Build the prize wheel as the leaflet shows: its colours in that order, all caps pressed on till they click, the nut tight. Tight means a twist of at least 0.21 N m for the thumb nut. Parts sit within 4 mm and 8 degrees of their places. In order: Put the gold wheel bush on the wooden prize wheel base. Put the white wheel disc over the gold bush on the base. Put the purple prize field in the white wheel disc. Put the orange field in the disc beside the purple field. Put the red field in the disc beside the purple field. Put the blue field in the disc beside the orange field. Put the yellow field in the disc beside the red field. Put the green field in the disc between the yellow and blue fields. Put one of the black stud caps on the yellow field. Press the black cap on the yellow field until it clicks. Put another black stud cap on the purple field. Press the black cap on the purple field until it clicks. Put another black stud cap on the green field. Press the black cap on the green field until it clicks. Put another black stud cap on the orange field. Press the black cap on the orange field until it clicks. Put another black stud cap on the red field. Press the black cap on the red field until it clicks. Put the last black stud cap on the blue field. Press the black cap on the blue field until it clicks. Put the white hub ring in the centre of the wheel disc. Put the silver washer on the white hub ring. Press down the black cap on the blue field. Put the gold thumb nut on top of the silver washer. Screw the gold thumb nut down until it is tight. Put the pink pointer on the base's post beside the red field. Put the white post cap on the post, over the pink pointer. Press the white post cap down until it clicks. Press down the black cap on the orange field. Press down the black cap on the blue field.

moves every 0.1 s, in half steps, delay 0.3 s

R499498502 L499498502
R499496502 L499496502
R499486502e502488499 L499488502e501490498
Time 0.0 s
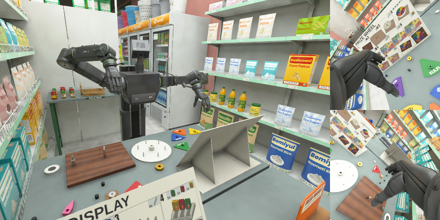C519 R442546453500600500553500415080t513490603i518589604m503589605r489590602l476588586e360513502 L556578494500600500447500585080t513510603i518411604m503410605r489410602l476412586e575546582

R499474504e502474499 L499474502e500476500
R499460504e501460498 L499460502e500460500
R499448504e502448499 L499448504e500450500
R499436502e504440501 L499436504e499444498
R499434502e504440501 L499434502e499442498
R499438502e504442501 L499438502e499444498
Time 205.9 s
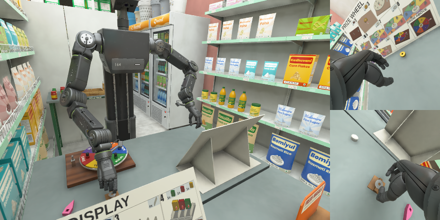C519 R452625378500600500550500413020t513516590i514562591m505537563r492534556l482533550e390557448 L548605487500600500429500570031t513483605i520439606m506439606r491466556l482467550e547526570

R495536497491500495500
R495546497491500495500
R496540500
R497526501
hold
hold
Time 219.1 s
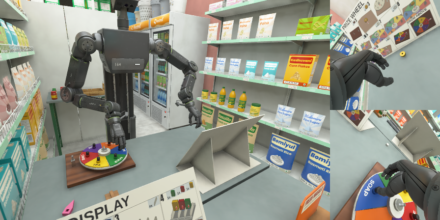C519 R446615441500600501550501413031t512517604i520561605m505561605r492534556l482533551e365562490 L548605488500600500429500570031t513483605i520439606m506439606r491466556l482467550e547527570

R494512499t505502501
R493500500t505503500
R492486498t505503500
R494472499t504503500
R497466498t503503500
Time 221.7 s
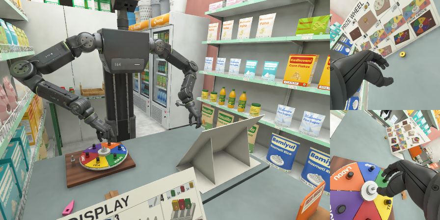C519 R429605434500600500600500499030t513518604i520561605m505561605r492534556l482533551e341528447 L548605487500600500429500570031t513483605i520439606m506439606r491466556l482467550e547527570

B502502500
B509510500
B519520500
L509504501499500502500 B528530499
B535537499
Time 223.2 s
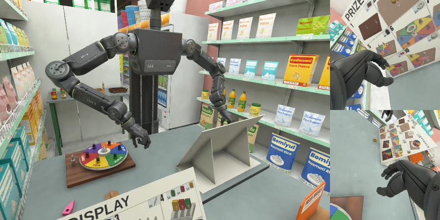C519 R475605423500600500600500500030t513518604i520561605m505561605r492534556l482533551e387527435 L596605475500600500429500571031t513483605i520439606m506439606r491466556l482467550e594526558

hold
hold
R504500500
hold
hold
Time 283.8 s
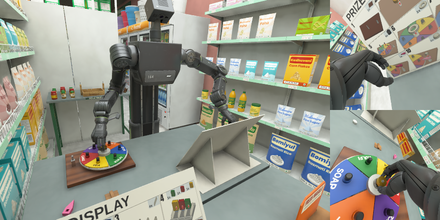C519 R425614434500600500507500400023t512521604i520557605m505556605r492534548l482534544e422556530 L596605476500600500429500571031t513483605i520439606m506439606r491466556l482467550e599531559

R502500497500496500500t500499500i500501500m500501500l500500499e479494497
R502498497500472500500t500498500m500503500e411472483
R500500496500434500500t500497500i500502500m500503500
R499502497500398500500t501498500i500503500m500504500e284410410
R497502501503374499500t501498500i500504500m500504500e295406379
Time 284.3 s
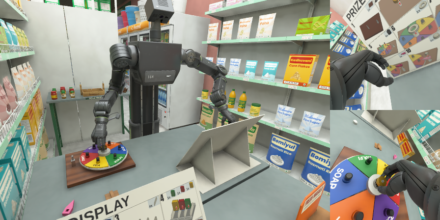C519 R425614434500600499508499400023t512521604i520558605m505555604r492535549l482534544e421556530 L596605476500600500429500571031t513483605i520439606m506439606r491466556l482467550e599531559

R497502501503362499500t501495500i500505500m500506501r500500502l500499503e344428371
R498500499500358500500t500496500i500504500m500505501r500500503e405472381
R500496496499354497500r500500503e456518396
R502494497499352497500m500502500r500500503e472532392
R504494498500352496500l501500501
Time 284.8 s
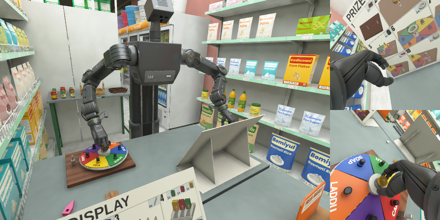C519 R425615435499600500567501426031t512517604i520562605m505561604r492535549l482534544e386542514 L595605476500600500429500571031t513483605i520439606m506439606r491466556l482467550e599531560

R501496498499352497500e454486344
R499496497501352498500r500500502l500500501e447448312
R498496496503354499500l500500501e457416283
R497496498502370501500l500500501e477410295
R493496500502412501500r500499501l500500501
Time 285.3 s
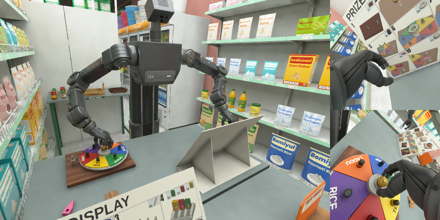C519 R426615434499600499598501518037t512514604i520564605m505565605r492535553l482533547e377544491 L596605476500600500429500571031t513483605i520439606m506439606r491466556l482467550e599531560

Rl500500501
Rl500500501
Rl500500501
hold
Rt500501500i500498500m500499500
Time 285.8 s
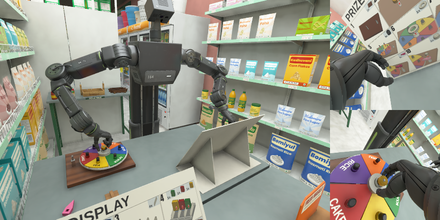C519 R426614434500600499557501582037t512514604i520564605m505565605r492534555l482533549e372531458 L596605475500600500429500571031t513483605i520439606m506439606r491466556l482467550e599531559

R500500500500502500500t500505500i500495500m500495500
R500500500500506500500
R501500503500508500500i500495500m500495500
R499500502500512500500t500504500i501500500m500495500
R500500500500542500500i500501500m500501500
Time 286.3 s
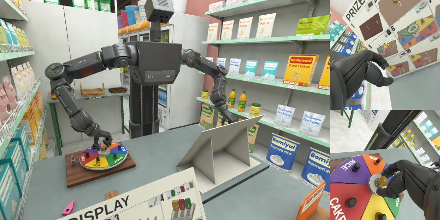C519 R425614434500600499557500583032t512517604i520561605m505562605r492534555l482533550e372530457 L596605475500600500429500571031t513483605i520439606m506439606r491466556l482467550e599531559

R500500500500584500500t501500500i500498500m500499500e493526600
R499500502500618500500t501511497i499492498m500493497r500500499e508556662
R496500502500634500500t503526491i498484496m499486495r500500497l501500498e535576700
R496500502498642499500t505537481i497478492m499480491
R496500502498644499500i497478492
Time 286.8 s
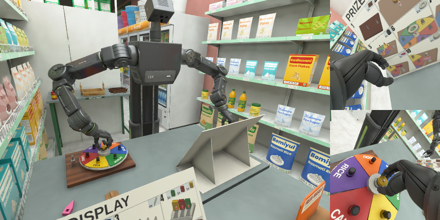C519 R426614434500600500573500569027t513521604i520561605m505560605r492534555l482533550e371532464 L596605475500600500429500571031t513483605i520439606m506439606r491466556l482467550e599531559

R499500502500644500500t504534482m500482492r500500498l500500498
R500498500500642500500t504530486i496481494m500485494r500500498
R501498498498642499500t503524490i496484495m501488495r500500498l500500498e625546648
R501498498497642498500t503517494i497488497m501491497r500500498l501501498
R501500498498644499500t501512497i498490498m501495499r500500498e693566618
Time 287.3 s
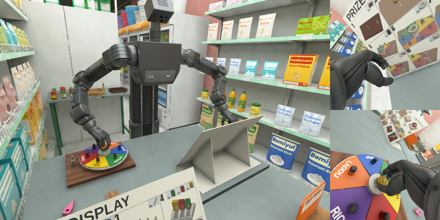C519 R425614434499600500595501468018t512525603i522558605m504556604r492534552l482533547e380543501 L596605476500600500429500571031t513483605i520439606m506439606r491466556l482467550e599531559

R501500498498642499500t500508498i498493498m500497499r500500498l500501498e695556587
R502500497498608499500t501505499i498494499m500498500e648538551
R500500496498564499500t501504499i498495499m500499500r499501499
R499500497t502504499i498497499m501500500
Rl500500501
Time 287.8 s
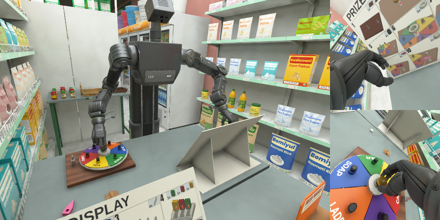C519 R426614435500600500525500403021t512523604i521557605m505556605r492534549l482534544e411554527 L596605476500600499429500571031t513483605i520439606m506439606r491466556l482467550e599531560

Rt503508498m500498499r500501501
Rt503509498i500496500m499497499r500501500
Rt502505499i500498500m500498500
R500500496500496500500t500501500i500499500m500501500r500500499l500500499e481496496
R500500496500478500500t500499500i500501499m501502500e427478486
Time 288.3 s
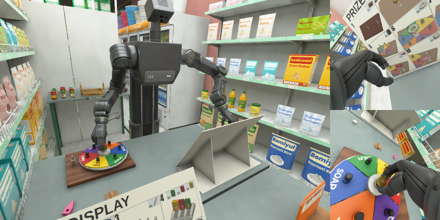C519 R425614434500600500507499400022t512521604i519557605m506556605r491535548l482534544e422556530 L596605476500600500429500571031t513483605i520439606m506439606r491466556l482467550e599531559

R499500497500442500500t500498500i500502500m500503500r500499500
R498502499500404500500t501499500i500503500m500503500e290412420
R497502501502378501500t500498500i500504500m500503500e289404385
R496502500502364501500t500495500i500505500m500506500r500500502l500500501e329420369
R496500500502358501500t500496500m500506500r500500503e391462377
R499498497501356498500t501497500i500503500l501499504e445508392
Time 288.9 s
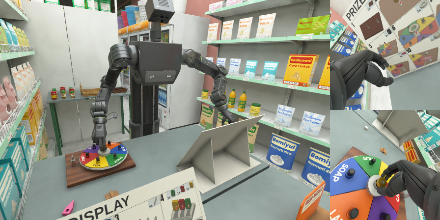C519 R426614434500600499524499403027t511518604i520558605m506557605r492535548l482534544e403550525 L596605476500600499429500571031t513483605i520439606m506439606r491466556l482467550e599531559

R504496498499354497500l500499503e472532396
R504494498500352496500r500500502l500500503
R501494498500352496500l500500502
R499496497501352498500r500500502e449458320
R498496496501352498500r500500502e454420288
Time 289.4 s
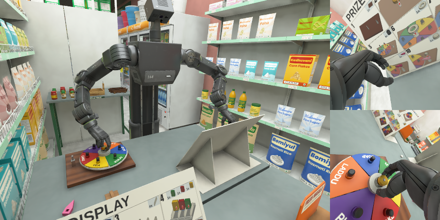C519 R425615434498600500596502473037t512514604i520564605m506564605r492534551l482533547e381543502 L596605475500600500429500571031t513483605i520439606m506439606r491466556l482467550e599531559

R497498498502364501500l500500501e472406285
R496498500502404501500r500500502
R495496501502448501500
hold
hold
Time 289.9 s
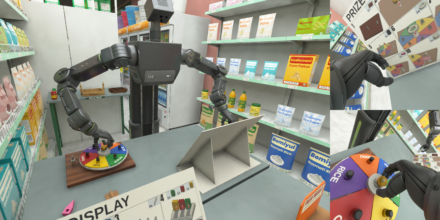C519 R426615434500600498574501568038t512514604i520564605m506565605r492534554l482533549e372535467 L595605475500600500429500571031t513483605i520439606m506439606r491466556l482467550e599531560

hold
Rt500501500l501499501
R500500500500502500500t500505500i500496500m500496500
R500500500500504500500
R499500502500508500500t500505500i500496500m500496500
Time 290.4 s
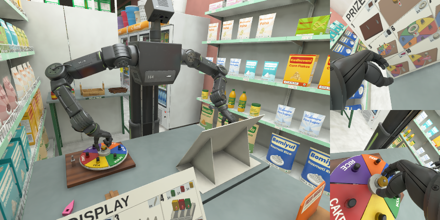C519 R426614434500600499556501583038t512514604i520564605m506565605r492534555l481533549e372530457 L596605475500600500429500571031t513483605i520439606m506439606r491466556l482467550e599531560

R499500502500516500500t500504500i500501500m500496500
R499500502500552500500t500504500i500501500m500501500
R500500500500592500500i500498500m500499500e495530613
R499500502501622498500t501515496i499491499m499492498r500500498l500500498e513560674
R496498502500636500500t503529488i498482496m499484495e539574700
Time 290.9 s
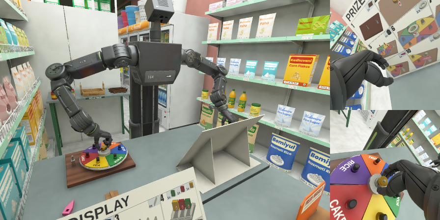C519 R426614434500600499559501581030t513519604i520561605m506561605r492534555l482533550e372531458 L596605475500600500429500571031t513483605i520439606m506439606r491466556l482467550e599531560

R498498503500642500500t505537479i498478492m499480491r500500497l501500498
R498498503500644500500t506534482i498479493m499484493l501500498
R499498502498644499500t506532484r500500498
R499498502498644499500t507527488i496484495m500487495r500500498l500500498
R502498501498644499500t506520492i496488496m501491497r500500498l500500498e636550652
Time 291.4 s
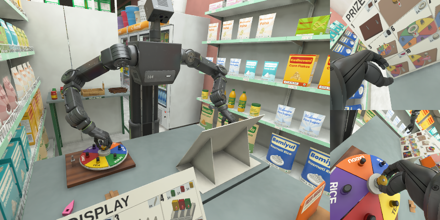C519 R426615434500600500599500515018t511526603i520558605m505556604r492534554l482533548e375541488 L595605475500600500429500571031t513483605i520439606m506439606r491466556l482467550e599531559

R502498501498646499500t507513496i496491498m501497500r500500498
R503498502498646499500t505509497i498492498m501499500r500500498l500501498e697564616
R504498500498638499500t504506499i498494499m501501501r500500498e689552584
R504498498498600499500t502504499i498495499m501502500r500501498e636534548
R504498498498558499500t502504499l500501499
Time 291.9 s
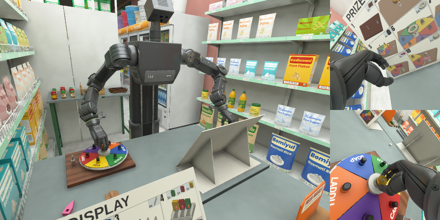C519 R425615434500600500566501425018t512525604i521558605m504554604r492534551l482533546e396549519 L595605476500600500429500571031t513483605i520439606m506439606r491466556l482467550e599531559

R502498497i499497499l500501500
Rt503509498i500496499m500499500
Rt503514496i500494498m500495498r500501500
Rt504522493i499490498m500491497
R500498496499498502500t502511497i499495499m500496499e489498498
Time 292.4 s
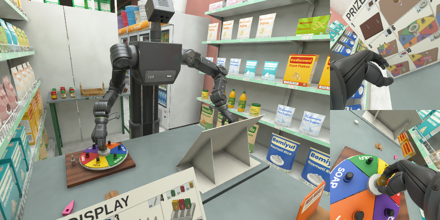C519 R425614435500600500507500400022t512522604i519558605m505557605r492535548l482534544e421556530 L596605476500600500429500571031t513483605i520439606m506439606r491466556l482467550e599531560

R500498496499494502500t500499500i499500500m500502500r500499500e477492496
R500498496497472501500t500498500i500502500m500503500e409468482
R500498496498434499500t500498500i500503500m500504500
R498502499500398500500t500499500i500503500m500504501e288412412
R497502501503376499500t500498500i500503500e303414384
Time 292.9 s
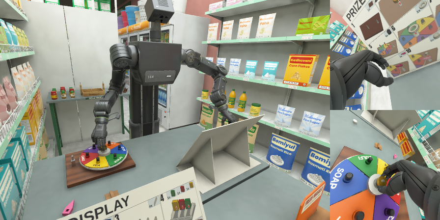C519 R425614435500600500507500400021t512522604i520557605m505555604r492535548l482535544e421556530 L596605476500600500429500571031t513483605i520439606m506439606r491466556l482467550e599531559

R497502501503366499500t500495500i500504500m500505500r500500502l500499502e355438379
R499500497503362499500m500505500r500499503e412480389
R502496497501360498500e459522403
R504494498499360497500i500501500l500500501e480540403
R504494498498358496500r500500502l500500501
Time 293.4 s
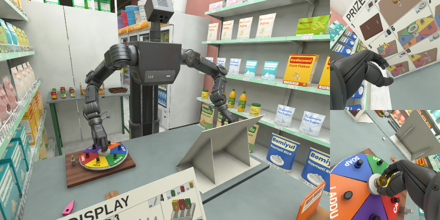C519 R425615435499600500566501425031t512518604i519562605m505561605r492534549l482534545e387542515 L595605476500600500429500571031t513483605i520439606m506439606r491466556l482467550e599531560

R501496498499358497500l500500501e449486353
R498496496501378498500l500500501e445458348
R495498497503420499500r500500503l501499503
Rt501500500
R499498502
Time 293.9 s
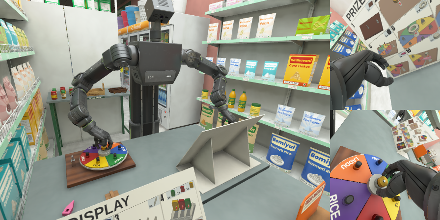C519 R426615434499600498599501512037t512514604i520564605m505564605r492534552l482534547e379545493 L596605476500600500429500571031t513483605i520439606m506439606r491466556l482467550e599531560

Rl500500501
R501498503500498500500
Rt500502500i500498500m500498500
R500500500500502500500t500508500i500493500m500493500
R500500500500506500500t500512500i500488500m500489500
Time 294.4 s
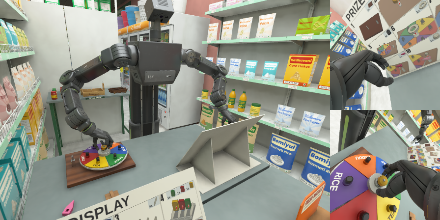C519 R425614434500600499589500546037t513514604i520564605m505564605r492533555l482533550e374541480 L596605475500600500429500571031t513483605i520439606m506439606r491466556l482467550e599531559

R499500502500508500500t500506500i500494500m500494500
R497500501500508500500t500506499i500497499m500499499r500500499l500500499
R496500500500508500500t502518493i499491497m499493496r500500498l500500498
R496500500500512500500t504533484i498483494m499485493r500500497
R497500501500528500500t505533482i497480493m499483492l501500498
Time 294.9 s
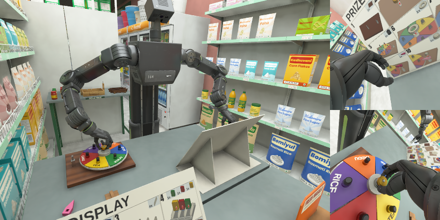C519 R426614434500600500590500544023t513522605i520559606m505558606r492534555l482533550e374541480 L596605475500600500429500571031t513483605i520439606m506439606r491466556l482467550e599531560

R499498502500548500500t505535481i496475491m500480491r500500498l501501498
R499498502498564499500i496474490m500480491r500500498e521516576
R499498502498572499500t504529486i498477492m500483494r500500498l500500498e540532595
R499498502498574499500t504529486i501479493m499485494r500500498l500500498e561548607
R499498502500574500500r500500498e570546603
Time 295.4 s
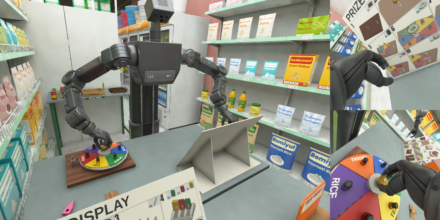C519 R425615434500600500595500530019t512527603i519560605m505557604r492533552l483533547e375541485 L596605475500600500429500571031t513483605i520439606m506439606r491466556l482467550e599531559

R499500502500574500500t503526489i500482495m499488495r499500498l500500498
R500500500500576500500t505526489r499501498
R500500500500576500500l500501499
R500500500500572500500r500501499l500501499
R500498500498554499500r500501499e538504547
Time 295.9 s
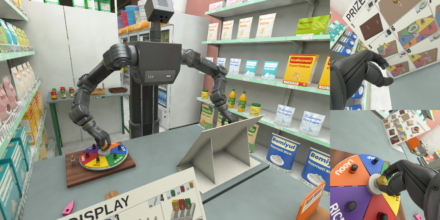C519 R425614434500600500598500480018t511526603i519558605m505556604r492533549l482533545e385549504 L596605475500600500429500571031t513483605i520439606m506439606r491466556l482467550e599531559

Rt508530485i497482493m500487494r500501499l500501499
Rt509534482i497480492m500485493r500501499
R499500497500504500500t510537479i497478491m500484492r500501499
hold
R500498500t510535481i495480492m499485493
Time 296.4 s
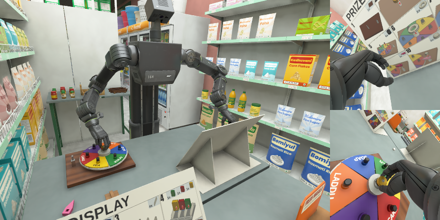C519 R425614434500600499580500440018t509525604i521557605m505555604r492535548l482535543e395551516 L596605476500600500429500571031t513483605i520439606m506439606r491466556l482467550e599531559

Rr500501500
R502498501500498500500t506521492i496489497m499491497
R501500498500496500500t501502500i502498500m501499500r500499500
R501500498500476500500t500499500i503500500m501501500r500499500e494506483
R500500500500438500500t500499500i502501500m501501500e468504451
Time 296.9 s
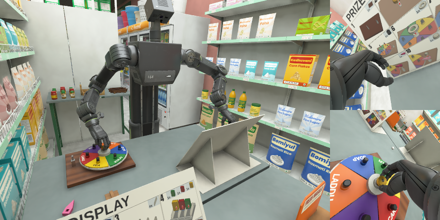C519 R425614434500600499579500439017t510526603i521556605m505554604r492536547l482535543e395551516 L596605475500600500429500571031t513483605i520439606m506439606r491466556l482467550e599531560

R500500500500404500500t500499499i501502499m500502499
R500500500500382500500t500499499i501502499m500503499
R498500499500372500500t501492500i499507500m500509500r500500501l500499501e414468360
R498498499500370500500t502491500i497507500m500511500r500499505l500498505e412444336
R498498499502388501500i497505500m499507501r500499504l500499504e429440346
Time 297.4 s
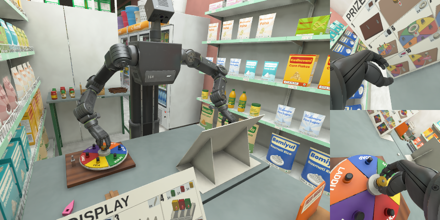C519 R426614434500600499593500462023t510522604i524558605m506557604r492535547l482535543e390551510 L596605476500600500429500571031t513483605i520439606m506439606r491466556l482467550e599531559

R497498501502426501500t502497501i497501500m499501501
R497498501t501500501r500500502l501499502
Rl501499503
Rt500501500i499500500m500499500
Rr500500502
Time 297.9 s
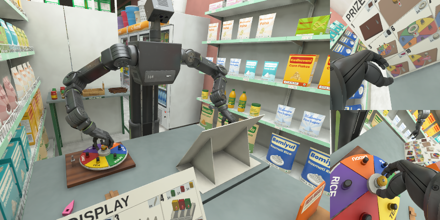C519 R426615434500600499591500541040t512513604i522565605m505567605r492534551l482534547e375542482 L596605475500600500429500571031t513483605i520439606m506439606r491466556l482467550e599531559

Rt500503500i499498500m500498500r500500503l500500501
R500500500500502500500t500508500i500492500m500492500
R500500500500506500500t500512500i500488500m500488500
R499500502500508500500t500507500i500494500m500494500
R497500501500510500500t501507498i499497499m500499498r500500499l500500499
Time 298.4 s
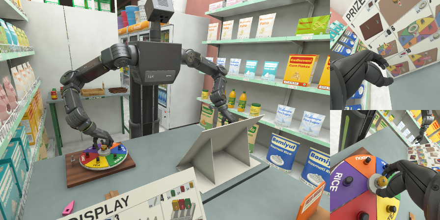C519 R426614434500600499589500546038t513514605i520564605m505565605r492534554l482533550e374541480 L596605475500600500429500571031t513483605i520439606m506439606r491466556l482467550e599531559

R497500501500510500500t502519493i498491497m500493496r500500497l500500498
R497500501500512500500t504533483i498483493m499485492l501500498
R497500501500528500500t505533482i498480493m499483492l501500498
R499498502500546500500t505535481i497476492m499480492r500500498l501501498
R501498503500562500500i497476491r500500498
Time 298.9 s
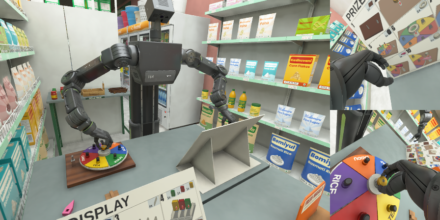C519 R426614434500600499591500541022t513524604i520559605m505558604r492534554l482533549e375541481 L596605475500600500429500571031t513483605i520439606m506439606r491466556l482467550e599531560

R501498503498570499500m501482493r500500498l500500498e536526590
R500498500498574499500t508535480r500500498l500500498e550534598
R500498500498576499500e569546604
R498498499500576500500t512535480i493480492r500500498l500500498e573542598
R500498500500576500500
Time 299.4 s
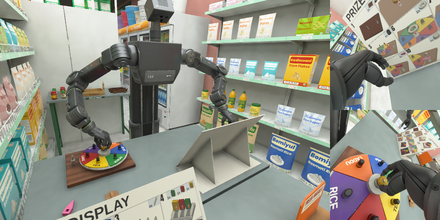C519 R426614434500600500599500511016t509526603i523557605m502554604r492534551l483533546e377543492 L596605475500600500429500571031t513483605i520439606m506439606r491466556l482467550e599531559

R498498499500576500500
R498500499500572500500t513535480r499501499l500501499
R499500497500554500500e540504546
Rt515535481i497480493
hold
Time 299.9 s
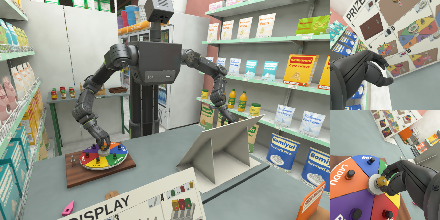C519 R426614434500600500591500459016t507526603i521556605m505555605r492534549l482533544e391551511 L596605476500600500429500571031t513483605i520439606m506439606r491466556l482467550e599531560

Rt518534481i496482493m499483492r500501499l500501500
Rt518532483i494483493m499485493
Rt517529485i494483493m500490495
Rt510517494i497489497m501495498
R500498500500498500500t500502500i501498500m501500500
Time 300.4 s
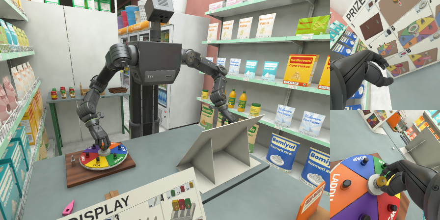C519 R425614434500600500580499439014t506527603i523555605m504553604r491535548l482534543e396551516 L596605475500600500429500571031t513483605i520439606m506439606r491466556l482467550e599531559

R502500501500478500500t499500500i501500500m500501500r500499500l500499500e486500485
R502500501500440500500t500499500i501501500m500502500e467504453
R500500500500404500500t501499500i501501500m500502500
R500498500500382500500t501498499i501502499m500503500
R498498499500372500500t502492500i499507500m500508501r500500503l501500501e410466360
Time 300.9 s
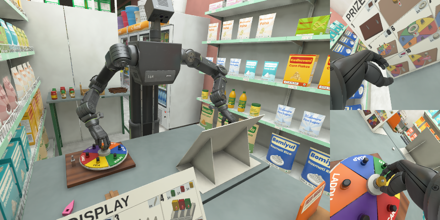C519 R426614434500600499582500442018t506525604i523557605m504553604r491536547l482535543e395551516 L596605475500600500429500571031t513483605i520439606m506439606r491466556l482467550e599531559

R498498499500368500500t504489500i498508500m501512500r500499503l501499504e407440333
R498498499500386500500t505491501i497506501m501509501e422430339
R497498501502426501500t504496501i498501500m501503500r500499505
Rt502500501r500500504
Rl500500501
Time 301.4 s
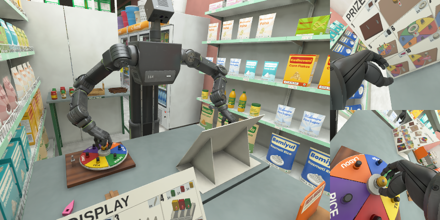C519 R426614434500600499599500515033t509517603i523563605m504562605r492534549l482534544e380547493 L596605476500600500429500571031t513483605i520439606m506439606r491466556l482467550e599531560

Ri499500500r500500502l500500501
Rl500500501
Rt500503500i499498500m500498500l500500503
R498500499500502500500t500508500i500492500m500493500
R500500500500504500500t500512500i500488500m500489500
